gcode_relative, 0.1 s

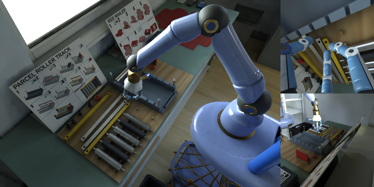R 547 107 99, 13 -2 -99, -58 81 -9, 28, tips 0 -43 146, 10 6 147, -10 6 147. Base. Camera 172 580 900, 34 -50 -79, -83 -56 0

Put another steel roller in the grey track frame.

G91 G1 X-17.5 Y19.7 Z-1.6 A0.5 B1.6 C-7.2 S28.8
